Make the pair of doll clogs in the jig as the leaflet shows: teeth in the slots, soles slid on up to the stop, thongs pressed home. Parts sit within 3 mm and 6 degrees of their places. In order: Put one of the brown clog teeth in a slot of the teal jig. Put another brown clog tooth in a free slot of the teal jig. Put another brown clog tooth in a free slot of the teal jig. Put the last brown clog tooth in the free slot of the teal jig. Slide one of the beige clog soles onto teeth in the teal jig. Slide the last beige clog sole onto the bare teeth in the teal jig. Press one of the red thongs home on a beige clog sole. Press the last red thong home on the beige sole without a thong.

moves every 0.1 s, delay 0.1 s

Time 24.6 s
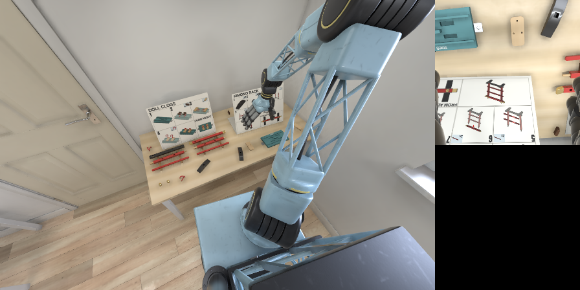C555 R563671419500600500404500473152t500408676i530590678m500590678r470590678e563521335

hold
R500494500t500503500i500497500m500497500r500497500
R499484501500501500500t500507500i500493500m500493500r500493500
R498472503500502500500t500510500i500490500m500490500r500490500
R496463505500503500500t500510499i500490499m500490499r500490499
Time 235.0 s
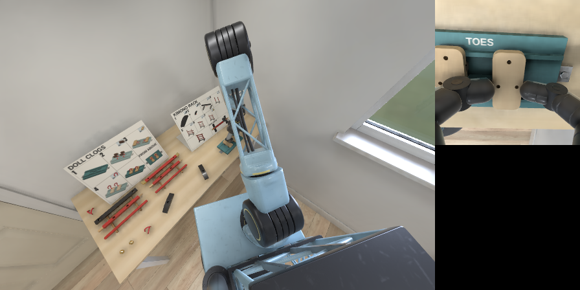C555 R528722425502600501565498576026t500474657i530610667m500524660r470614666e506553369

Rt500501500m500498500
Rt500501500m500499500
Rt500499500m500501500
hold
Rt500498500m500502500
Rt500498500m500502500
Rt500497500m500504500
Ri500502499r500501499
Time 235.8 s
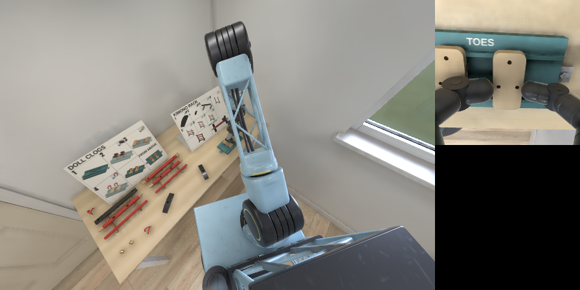C555 R528722425502600501565498576029t500473657i530610667m500525660r470614666e506553369

Ri500508495m500502500r500506495
Ri500510493r500508493
Ri500509493r500508493
R499501499i500506495r500506495
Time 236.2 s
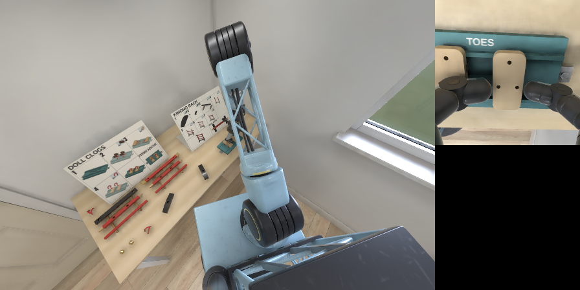C555 R528722425502600501565498576034t500471657i530617663m500528660r470618662e506553369

R498501499i500504496
Ri500503498
R499498500t500499501
R500495500
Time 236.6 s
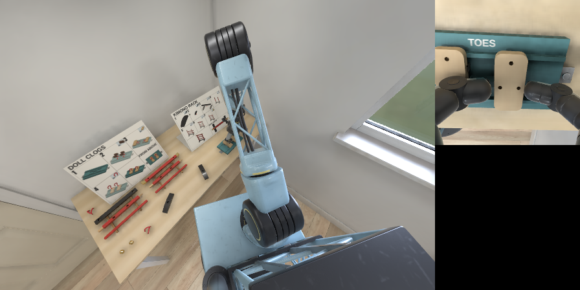C555 R528722425502600501565498576034t500471657i530624657m500528660r470624657e506553369

R500490500
R500482499
R500475499
R500471499
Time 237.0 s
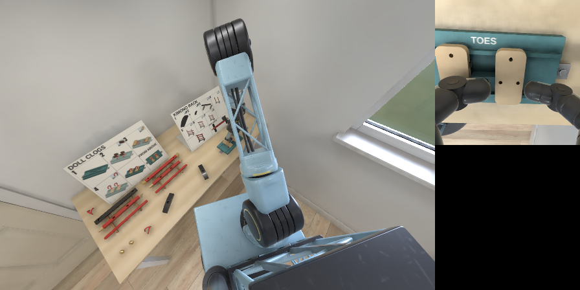C555 R528718424502600501565498576035t500470658i530625657m500528660r470624657e506550367

R500472500r500501500
R501478500
R501485500
R501493500
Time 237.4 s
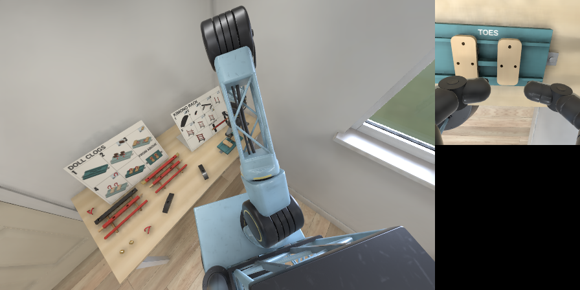C555 R528707424502600502565498576035t500470658i530625657m500528660r470625656e505543360

hold
hold
hold
hold
Rt500499501m500501501
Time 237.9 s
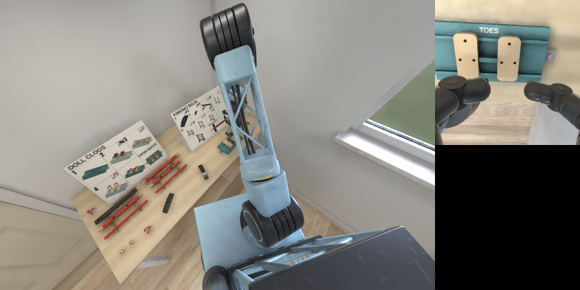C555 R528705424502600501565498576035t500470658i530625657m500528660r470624658e505542359

Rt500489510m500511510
Rt500467520m500533519
Rt500452518m500550516
Rt500453508m500543507
Rt500469499m500525499
